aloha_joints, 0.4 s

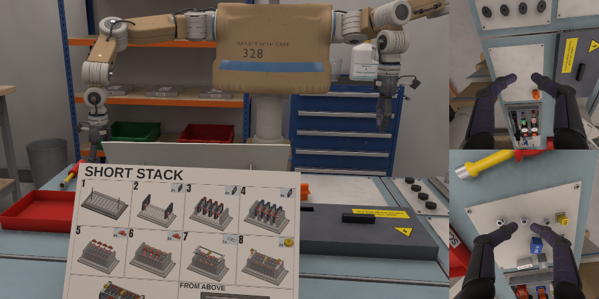R joints 86 64 -120 76 -56 6 -63, 343 -537 47, 0 0 -100, -98 22 0, 20, tips 0 -19 146, 0 18 146. L joints 119 49 -119 117 -75 13 -25, 347 330 226, 0 0 -100, 100 0 0, 24, tips 0 20 146, 0 -20 146. Torso joints 628. Base. Camera 1551 25 537, -94 -12 -32, -13 99 1
[2.071, 0.847, -2.082, 2.041, -1.311, 0.227, -0.435, 0.19, 0.000, 0.020, 0.146, 0.000, -0.020, 0.146, 1.503, 1.121, -2.102, 1.334, -0.981, 0.099, -1.095, 0.16, 0.000, -0.019, 0.146, 0.000, 0.018, 0.146, 0.628, 0.000, 0.000, 0.000]

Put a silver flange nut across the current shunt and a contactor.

[2.071, 0.847, -2.082, 2.041, -1.311, 0.227, -0.435, 0.19, 0.000, 0.020, 0.146, 0.000, -0.021, 0.146, 1.503, 1.120, -2.099, 1.343, -0.983, 0.093, -1.087, 0.16, 0.000, -0.019, 0.146, 0.000, 0.018, 0.146, 0.628, 0.000, 0.000, 0.000]
